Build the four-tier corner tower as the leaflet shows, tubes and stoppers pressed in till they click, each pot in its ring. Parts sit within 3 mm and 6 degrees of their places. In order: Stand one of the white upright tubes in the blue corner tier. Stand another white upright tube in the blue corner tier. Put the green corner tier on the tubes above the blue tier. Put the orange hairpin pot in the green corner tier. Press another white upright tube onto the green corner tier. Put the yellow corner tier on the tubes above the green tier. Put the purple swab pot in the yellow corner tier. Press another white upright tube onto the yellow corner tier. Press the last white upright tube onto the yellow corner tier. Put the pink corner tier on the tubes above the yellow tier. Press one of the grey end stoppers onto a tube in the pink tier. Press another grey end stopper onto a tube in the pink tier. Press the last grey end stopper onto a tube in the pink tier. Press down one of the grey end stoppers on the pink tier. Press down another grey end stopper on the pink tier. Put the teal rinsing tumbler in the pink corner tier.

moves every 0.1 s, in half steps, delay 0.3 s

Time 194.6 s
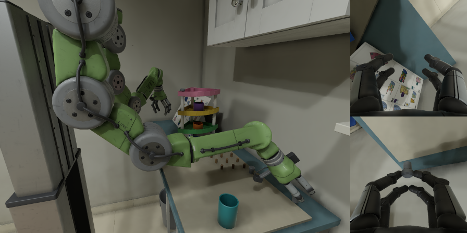C517 R594594362565576495505502600020t518480646i518517646m482506643r482493643e477546344 L471575528513598515418502557066t518541647i518459647m482459647r482541647e436547456

R461440588502490501500
R461440586502492501500
R465438583500492500500
R466436579500490500500
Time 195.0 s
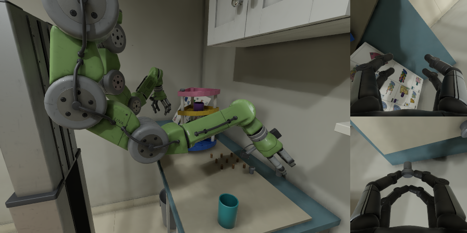C517 R587579381566575500497503600020t518481646i518517646m482506643r482494643e474542349 L471575529513598515418502557066t518541647i518459647m482459647r482541647e437547456

R464434578500490500500
R464434578500490500500
R464432578502492501500
R466432579502492501500
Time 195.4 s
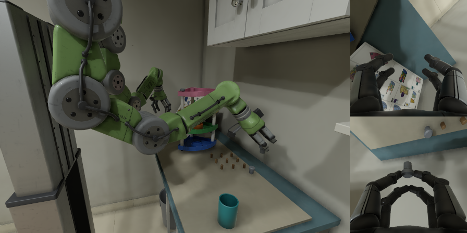C517 R581568397566575503492502600020t518481646i518517646m482506643r482494643e475539353 L471575529513598515418502557066t518541647i518459647m482459647r482541647e437547456

R464434578499490502500
R467432577499490502500
R467428577502490501500
R469428578502492501500
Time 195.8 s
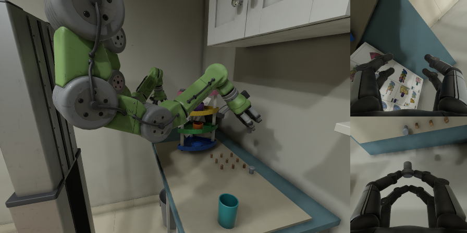C517 R573553416565575508485502599020t518481646i518517646m482506643r482494643e477533362 L471575529513598515418502557066t518541647i518459647m482459647r482541647e436547456

R467432577500492500500
R469436578500490500500e508448552
R468438580502490501500
R465438581502490501500
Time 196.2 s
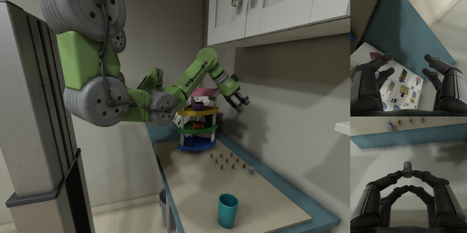C517 R566538433564576512479502598020t518481646i518517646m482506643r482494643e480524373 L471575529513598515418502557066t518541647i518459647m482459647r482541647e436547456

R465440581502490501500
R468444584500490500500
R471452588500490500500
R476466585503490499500
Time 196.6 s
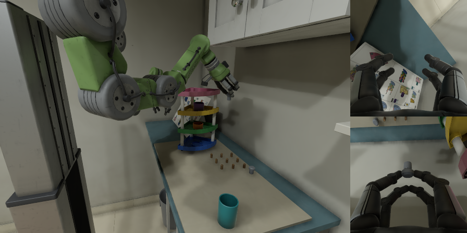C517 R561527448563576516473502596020t518481646i518517646m482506643r482494643e481516381 L471575529513598515418502557066t518541647i518459647m482459647r482541647e436547456

R479480578503492499500
R481496561
R487508540
R493516519
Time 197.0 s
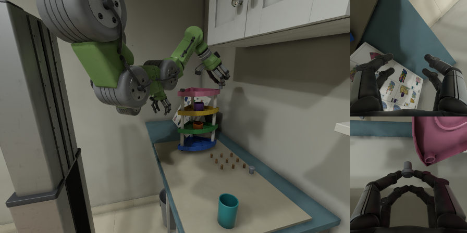C517 R555517469562576520467502594020t518481646i518517646m482506643r482494643e481504396 L471575529513598515418502557066t518541647i518459647m482459647r482541647e436547455

R496514505502498501500
R499508497
hold
hold
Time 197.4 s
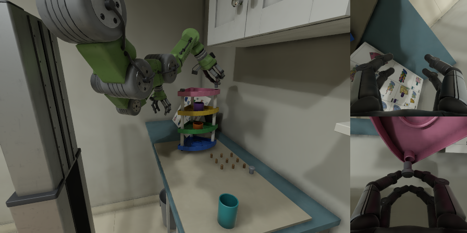C517 R553519477562576521466502594020t518481646i518517646m482506643r482494643e481502399 L471575529513598515418502557066t518541647i518459647m482459647r482541647e436547455

hold
hold
R496500499
R494502500
hold
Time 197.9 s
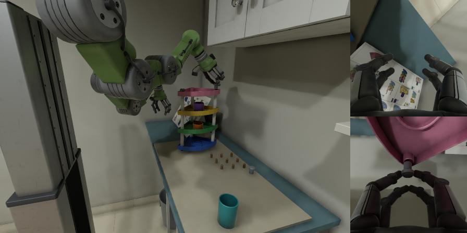C517 R553520478562576522465502594020t518481646i518517646m482506643r482494643e481503399 L471575529513598515418502557066t518541647i518459647m482459647r482541647e436547455

R496502499
R499502497
R499502497
R500504496
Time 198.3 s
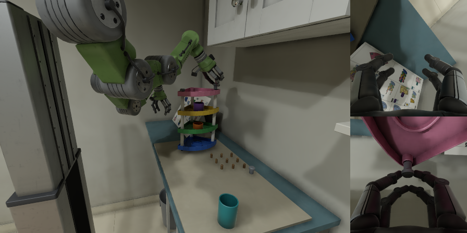C517 R552521478562576522465502594020t518481646i518517646m482506643r482494643e481503399 L471575529513598515418502557066t518541647i518459647m482459647r482541647e436547455

R498506495
R497508497
R499496497
R499488497
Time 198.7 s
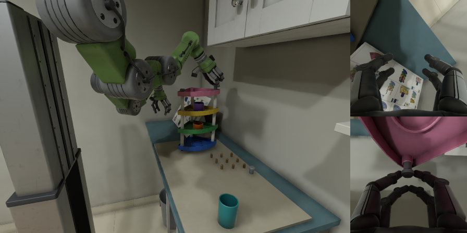C517 R553522478562576522465502594020t518481646i518517646m482506643r482494643e481503399 L471575529513598515418502557066t518541647i518459647m482459647r482541647e436547455

hold
hold
hold
hold
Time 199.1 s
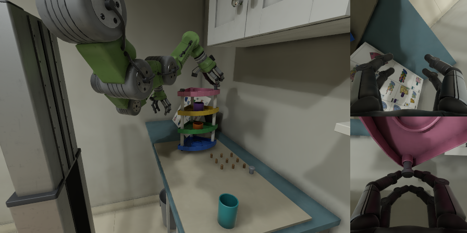C517 R553521478562576522465502594020t518481646i518517646m482506643r482494643e481503399 L471575529513598515418502557066t518541647i518459647m482459647r482541647e436547455

R497490497
R496484499
R496484499
R497492497
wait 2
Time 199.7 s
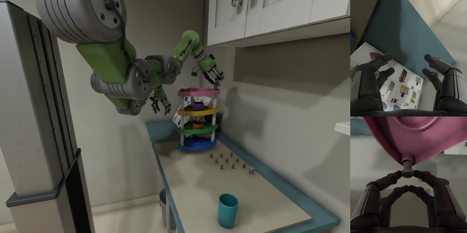C517 R552520478562576522465502594020t518481646i518517646m482506643r482494643e481502399 L471575529513598515418502557066t518541647i518459647m482459647r482541647e436547455

R500498496
hold
hold
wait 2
R498498495
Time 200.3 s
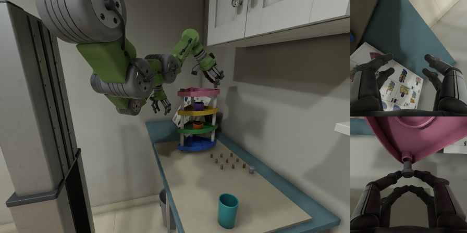C517 R552519478562576522465502594020t518481646i518517646m482506643r482494643e481502399 L471575529513598515418502557066t518541647i518459647m482459647r482541647e436547455

hold
R498498495
R498498495
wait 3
R499500497
R500502496
R500504496
R500504496
R497504497
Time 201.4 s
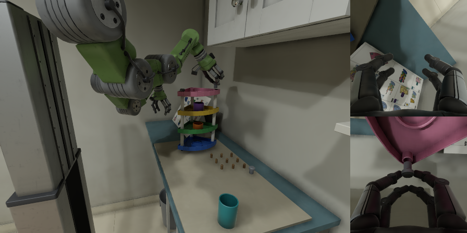C517 R553519478562576522465502594020t518481646i518517646m482506643r482494643e481502399 L471575529513598515418502557066t518541647i518459647m482459647r482541647e436547455

R497502497
R497500497
R497500497
hold
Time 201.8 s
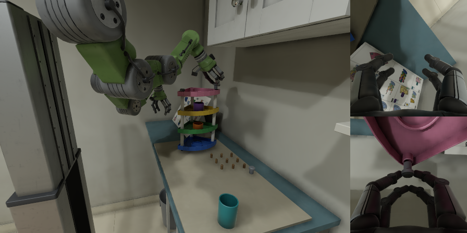C517 R553520478562576522465502594020t518481646i518517646m482506643r482494643e481503399 L471575529513598515418502557066t518541647i518459647m482459647r482541647e436547455

R499502497
R499502497
R498504495
R498506495
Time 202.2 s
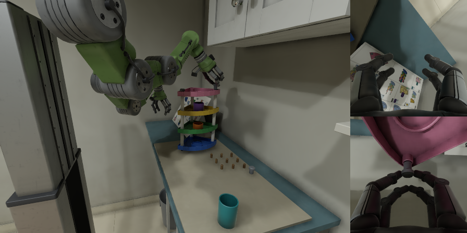C517 R552521478562576522465502594020t518481646i518517646m482506643r482494643e481503399 L471575529513598515418502557066t518541647i518459647m482459647r482541647e436547455

R498508495
R499510497
R499506497
R499504497
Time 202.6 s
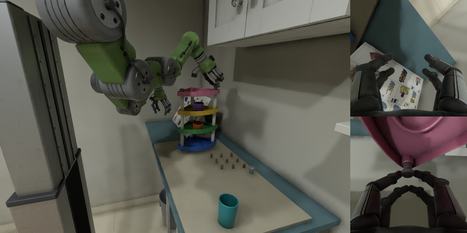C517 R552522478562576522465502594020t518481646i518517646m482506643r482494643e481504399 L471575529513598515418502557066t518541647i518459647m482459647r482541647e436547455

hold
hold
hold
Rt500506498i500492497m500496498r500504498
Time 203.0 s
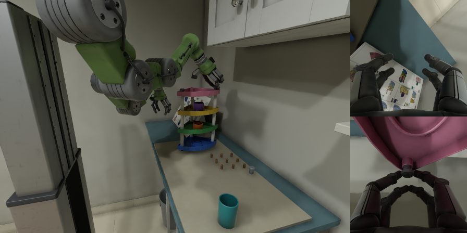C517 R553524478562576522465502594020t518481646i518517646m482506643r482494643e481505399 L471575529513598515418502557066t518541647i518459647m482459647r482541647e436547455

R497500497t499500500i500499500m500499500r500501500
Rt500499500i500501500m500501500r500499500
Rt500498500i500501500m500502500r500498500
Rt501498500i500502500m500502500r500498500
Rt500498500i500503500m500503500r500497500
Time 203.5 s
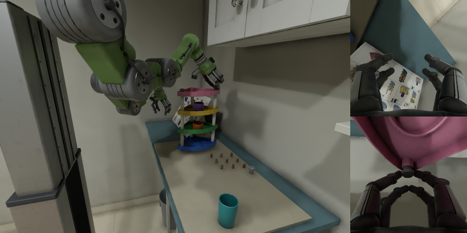C517 R553524478562576522465502594022t518480646i518518646m482507644r482493644e481505399 L471575529513598515418502557066t518541647i518459647m482459647r482541647e436547455

Rt500494500i500506500m500513502r500487502
Rt500496500m500514502r500485502
R499496497t500498500i500504500m500513502r500487502
R500492496t500501500
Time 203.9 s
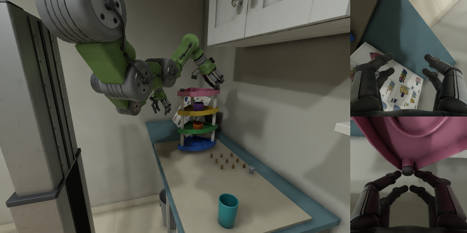C517 R553524478562576522465502594029t518476646i518521646m482512644r482489644e481505399 L471575529513598515418502557066t518541647i518459647m482459647r482541647e436547455

R500488496m500504501r500496501
R500486496
R499484497
R499484497m500501500
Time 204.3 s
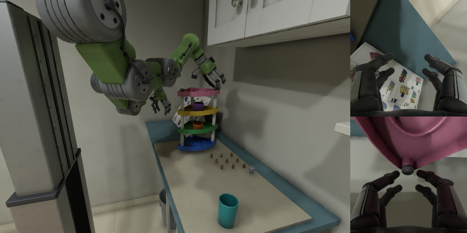C517 R553523478562576522465502594035t518474646i518525646m482524646r482476646e481505399 L471575529513598515418502557066t518541647i518459647m482459647r482541647e436547455

R498486495500500500500t500505500i500495500m500495500r500505500
R498490493
R498492493r500505500
Rt501500500i500499500m500499500r500501500
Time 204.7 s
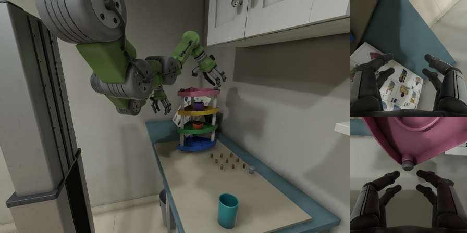C517 R553520478562576522465502594033t518476646i518524646m482524647r482476647e481503399 L471575529513598515418502557066t518541647i518459647m482459647r482541647e436547455

Rt500507498i500490497m500490497r500510497
Rt500501500i500499500m500499500r500502500
R497498497t500506501i500495501m500496501r500504501
Rt500502501m500498501r500502501
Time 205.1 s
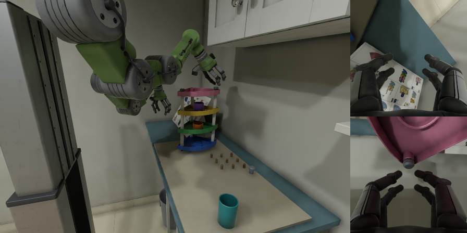C517 R553519477562576522465502594025t519479646i518520646m482520646r482480647e481503399 L471575529513598515418502557066t518541647i518459647m482459647r482541647e436547455

Rt500504500i500496500m500496500r500504500
Rt500505500i500495500m500495500r500505500
Rt500506498i500492497m500492497r500508497
Rt500517492i500476488m500476488r500524488
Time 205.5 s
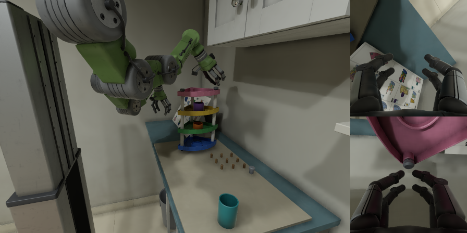C517 R553519477562576522465502594013t518485647i518515647m482514646r482486646e481503399 L471575529513598515418502557066t518541647i518459647m482459647r482541647e436547455

Rt500501499i500498499m500498499r500502499
Rt500508497i500488495m500488495r500512495
Rt500496503i500505504m500504503r500496503
Rt500502500i500497499m500496499r500504499
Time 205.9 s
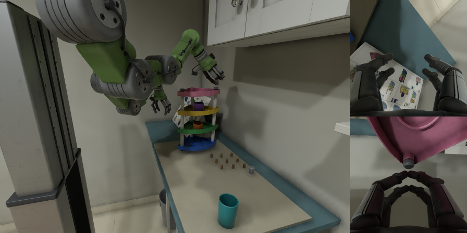C517 R553519477562576522465502594000t518492644i518506644m482507644r482494644e481503399 L471575529513598515418502557066t518541647i518459647m482459647r482541647e436547455

Rt500511495i500485492m500484492r500516492
Rt500500501i500501501m500501501r500499501
R499502497t500502502i500500503m500499502r500501502
R499504497t500502501
R499504497t500501500i500501500m500500501r500500501
R497502497t500510496i500487494m500487494r500513494
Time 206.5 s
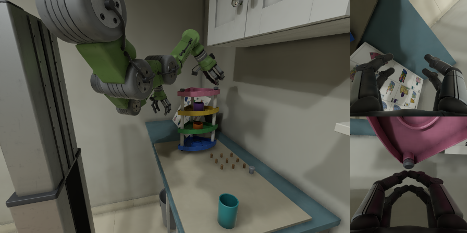C517 R553520477562576522465502594000t518492647i518506646m482507646r482493646e481503399 L471575529513598515418502557066t518541647i518459647m482459647r482541647e436547455

R497502497t500521488i500471482m500471482r500529482
R497502497t500531479i500459469m500459468r500541468
R499502497t500533476i500456463m500457463r500544463
R498502499t500532477i500457464m500457464r500543464
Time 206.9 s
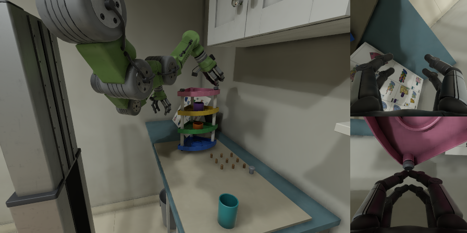C517 R553521478562576522465502594000t518495647i518505646m482505646r482495646e481503399 L471575529513598515418502557066t518541647i518459647m482459647r482541647e436547455

hold
R499502497
R499504497
R499506497
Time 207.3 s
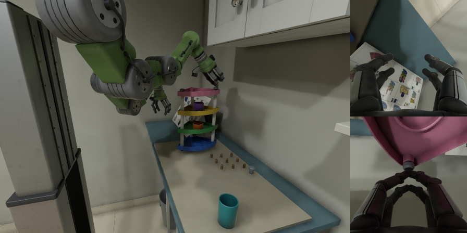C517 R553521478562576522465502594000t518496646i518505646m482505646r482496646e481503399 L471575528513598515418502557066t518541647i518459647m482459647r482541647e436547455

R500508496
R500510496
R501512496
hold
R501514498
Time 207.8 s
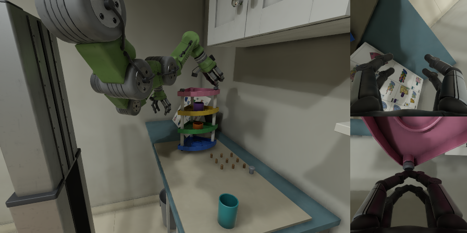C517 R553521478562576522465502594000t518496646i518505646m482505646r482496646e481504399 L471575529513598515418502557066t518541647i518459647m482459647r482541647e436547456

hold
R499514497
R499516497
R499498497500500500500
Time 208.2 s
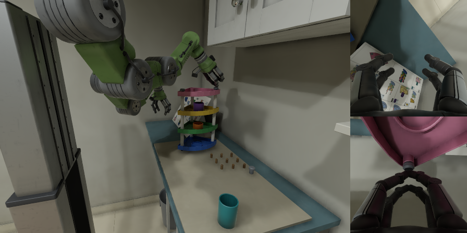C517 R553522478562575522465501594000t518496646i518505645m482505646r482496646e481504399 L471575528513598515418502557066t518541647i518459647m482459647r482541647e436547456

R497496497
R499498497
R499498497500500500500
hold
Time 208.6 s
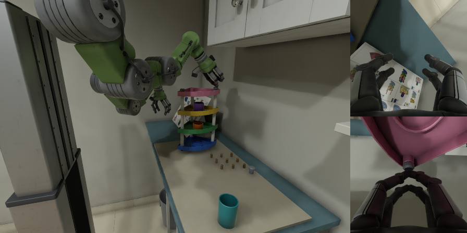C517 R553521478562576522465502594000t518496646i518505646m482505646r482496646e481504399 L471575529513598515418502557066t518541647i518459647m482459647r482541647e437547456

hold
R496494494500500500500
R496490494
R497482486499502502500
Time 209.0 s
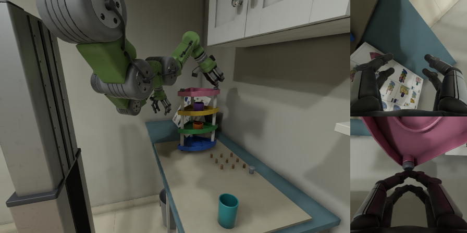C517 R553521478562576522465502594000t518496646i518505646m482505646r482496646e481504399 L471575529513598515418502557066t518541647i518459647m482459647r482541647e436547455

R497476473499504504500t500531478i500458465m500458465r500542465
R500480444500506506500t500520486i500469478m500470478r500530478
R503496418501508509500t500496497i500498495m500498495r500502495
R507520402500510513500t500479501i500520501m500520501r500480501
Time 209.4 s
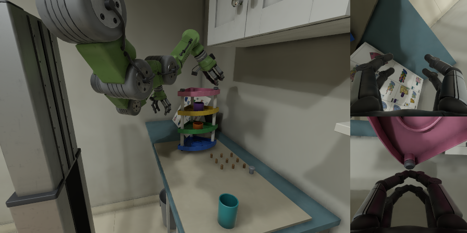C517 R552518475561577521466502594000t518496646i518505646m482505646r482496646e481503398 L471575529513598515418502557066t518541647i518459647m482459647r482541647e436547456

R511538397499510515500t500479502i500524502m500522502r500478502
R517554399497512514500i500521503r500480503
R522564401498512512500
R526572409498512512500t500498500
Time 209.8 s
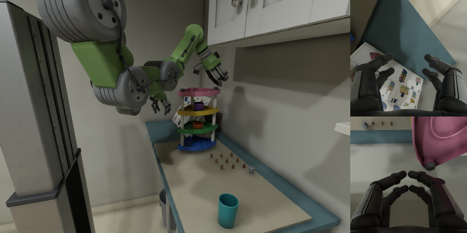C517 R553520460557580518471499596012t518484645i518512645m482513645r482487645e482507391 L471575529513598515418502557066t518541647i518459647m482459647r482541647e436547455

R527578416497512514500
R533582425497514514500
R540582434498514512500
R544584440498512512500e517522472
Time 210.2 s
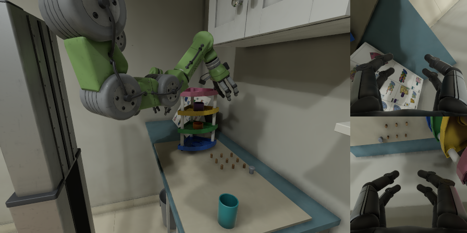C517 R558534441551585514478497598038t518473647i518527646m482527647r482473647e482517379 L471575529513598515418502557066t518541647i518459647m482459647r482541647e436547456

R543590442498512512500e515518476
R543590448498512512500
R544590452498514510500
R543590454496514509500
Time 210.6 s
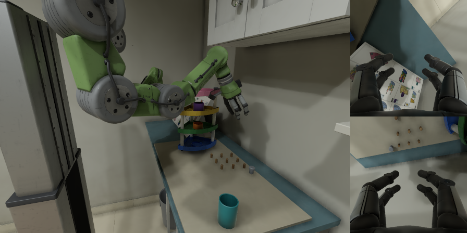C517 R566552427543590508488497599039t518472647i518527646m482527647r482473647e485523372 L471575529513598515418502557066t518541647i518459647m482459647r482541647e436547456

R542596452496512509500
R540594455498512510500
R538592461499512508500
R531586473497510507500
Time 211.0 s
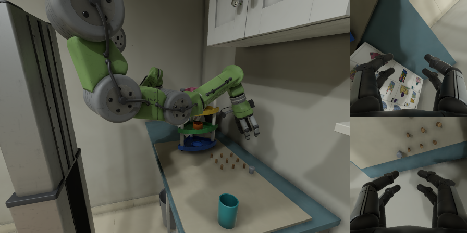C517 R576574416535594501498500600039t518472647i518527646m482527647r482473647e491528368 L471575529513598515418502557066t518541647i518459647m482459647r482541647e436547456

R522578482498508506500
R510558491
R502544494500502500500
R499526497
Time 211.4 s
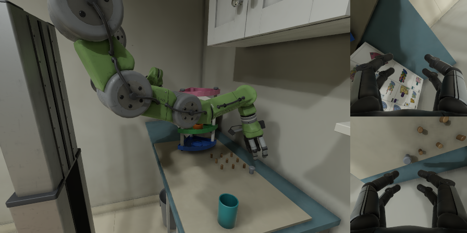C517 R582591410529596497506502600039t518472647i518527646m482527647r482473647e497529368 L471575528513598515418502557066t518541647i518459647m482459647r482541647e436547456

R501512498
R499504497
hold
hold
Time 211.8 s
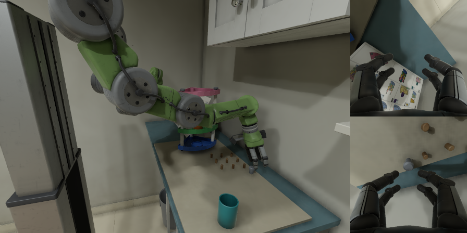C517 R583600409528596496507502600039t518472647i518527646m482527647r482473647e499530369 L471575529513598515418502557066t518541647i518459647m482459647r482541647e436547456

hold
R498498499
R498500499
R497510497
R495522496
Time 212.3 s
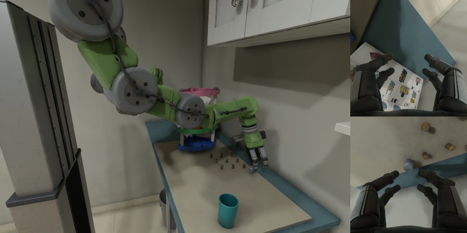C517 R583600409529596496507502600039t518472647i518527646m482527647r482473647e499530369 L471575529513598515418502557066t518541647i518459647m482459647r482541647e436547456

R495524496
R496520499t500504500i500498500m500497500r500503500
R498512499t500509500i500492500m500491500r500509500
R498508499t500504500i500497500m500498500r500502500
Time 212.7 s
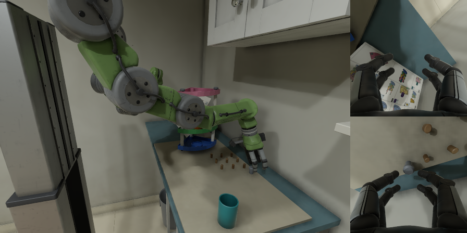C517 R583603409529596496507502600039t518472647i518527646m482527647r482473647e499530369 L471575529513598515418502557066t518541647i518459647m482459647r482541647e436547456

R498502499t500505498i500492498m500492498r500508498
Rt500503500i500498500m500497500r500503500
Rt500505500i500496500m500495500r500505500
Rt500498501i500502501m500497501r500504501
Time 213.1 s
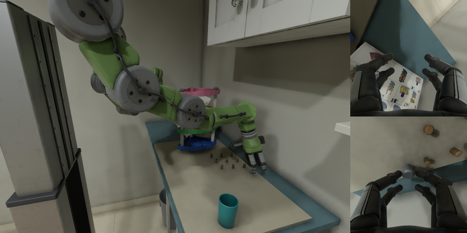C517 R583606410529596496507502600027t518479647i518522646m482522646r482478647e500530370 L471575529513598515418502557066t518541647i518459647m482459647r482541647e436547456

Rm500496500r500505500
Rt500505498i500495498m500496498r500504498
Rt500510497i500489497m500491496r500508496
Rt500513496i500485495m500488495r500511495
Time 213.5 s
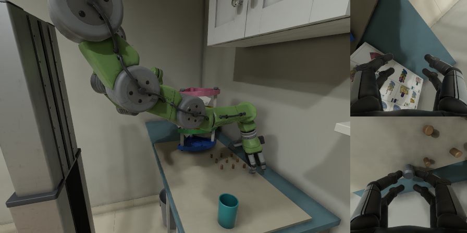C517 R583606410529596496507502600025t518480647i518521646m482517647r482483647e500530370 L471575529513598515418502557066t518541647i518459647m482459647r482541647e436547456

hold
Ri500485495r500506498
R500494496i500484495
R500488496m500496499
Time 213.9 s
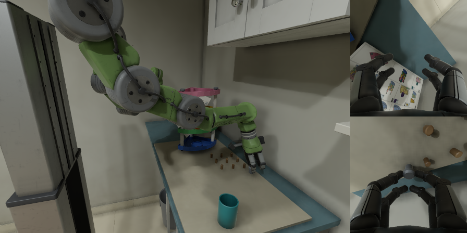C517 R583606410529596496507502600020t518483646i518520646m482507643r482492643e500530370 L471575529513598515418502557066t518541647i518459647m482459647r482541647e436547456

R496476499501498498500r500504498
R493464502500496500500t500511496m500495498r500505498
R485448507500494500500i500484494
R476432512500490500500i500483494
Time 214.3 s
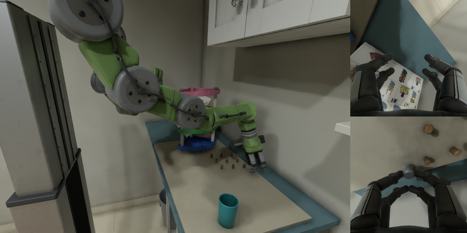C517 R583604410529596497506502600020t518483646i518519646m482506643r482493643e499531369 L471575529513598515418502557066t518541647i518459647m482459647r482541647e436547456

R463418520500488500500
R452406525500486500500
R443404528499486502500
R434406527499486502500e471478504
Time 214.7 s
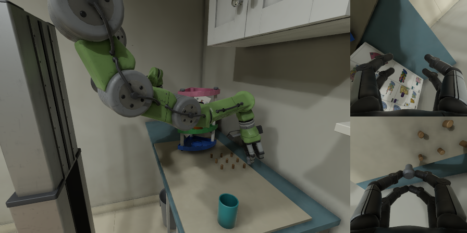C517 R578591413530595499500501600020t518483646i518519646m482506643r482493643e495531368 L471575529513598515418502557066t518541647i518459647m482459647r482541647e436547456

R432408528499486502500e471474504
R431406530499484502500e474470507
R433406537499484502500
R433410543499486502500
